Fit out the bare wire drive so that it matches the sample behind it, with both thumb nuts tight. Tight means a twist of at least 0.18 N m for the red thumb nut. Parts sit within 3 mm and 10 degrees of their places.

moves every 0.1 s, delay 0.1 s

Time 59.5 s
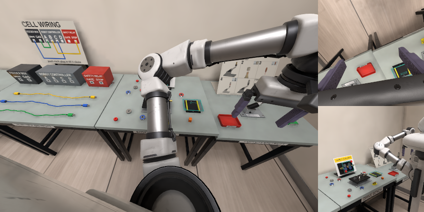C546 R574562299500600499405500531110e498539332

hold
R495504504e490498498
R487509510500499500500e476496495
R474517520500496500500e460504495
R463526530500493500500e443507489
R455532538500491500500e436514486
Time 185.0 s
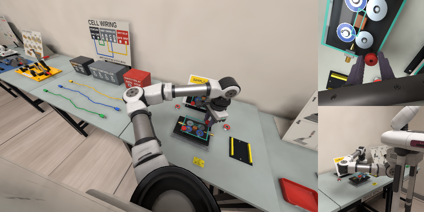C546 R566615332500600500483500598031e477572335

hold
R500500500500488500500
R500500500500466500500
R500500500500449500500
R500500501500442500500
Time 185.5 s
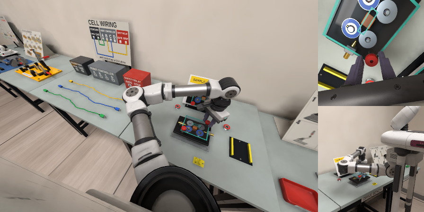C546 R566615332500600500454500589031e476572335

R500500501499441500500
R500500500499441500500
R500500500500442500500
R500500500500442500500e500494499
R500500500500441500500
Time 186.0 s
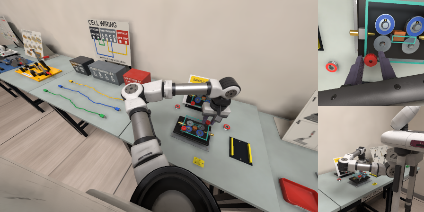C546 R566615333500600500400500507031e476567335

R500500500500441500500
R500499500500441500500e498491499
R501499500500442500500
R501500500500442500500
R501501499500441500500
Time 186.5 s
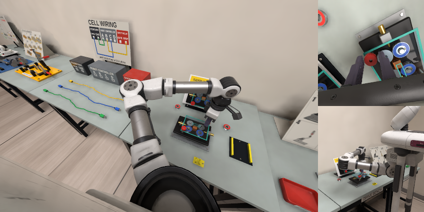C546 R566615333500600499443500418031e476563334

R500500499500441500500e498494499
R500500499500442500500
R500500500501442500500
R500500500501441500500
R500499500500441499500
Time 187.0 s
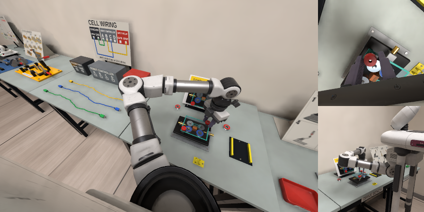C546 R566616333500600501542500409031e476559334

R499499500500441500500
R499500500500442500500
R500499500500442500500
R500500500500441500500
R500500501500441500500e501486496
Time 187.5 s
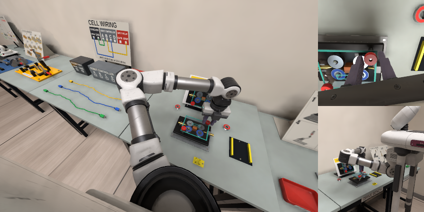C546 R566615332500600501599500489031e476551332

R500500501500441500500
R500500500500441500500
R499500499500454500500
R500500499500476500500
R500500500500493500500e500503501
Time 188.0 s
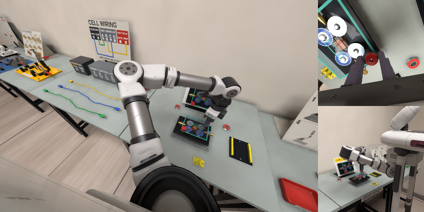C546 R566615332499600500569500573031e476543330

hold
R500500500500501500469
hold
R500500500500500500500
hold
hold
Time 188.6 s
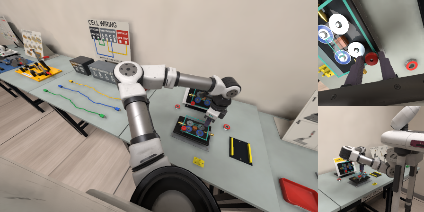C546 R566615332500600501567500574026e476544330

hold
R499500499500513500500
R500500499500535500500
R500500499500552500500
R500500499500559500500
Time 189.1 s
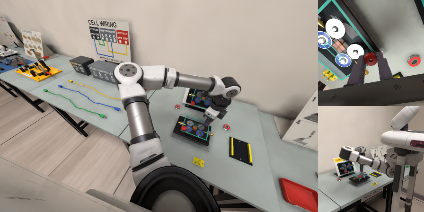C546 R566615332500600501581500559024e476545330

R500500499500560500500
R500500499500560500500
R500500499500560500500
R500501499500560500500
R500501499500561500500
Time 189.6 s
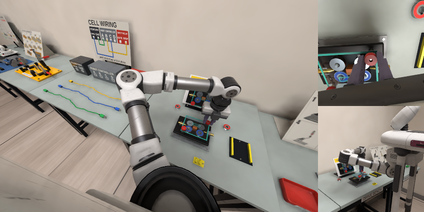C546 R566615333500600501592500461024e475553332

R500501499500561500500e502518504
R501501499500560500500
R501501499500560500500
R500501499500560500500
R500501499500561500500
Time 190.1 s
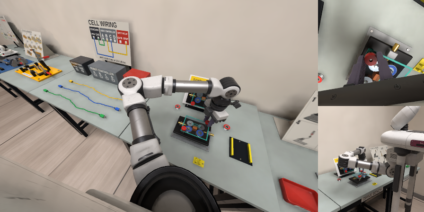C546 R566615333501600500512500401024e475560334

R500501499500561501500
R500501499500560500500
R500501498500560500500
R500501498500560500500
R500501498500561500500e501512501
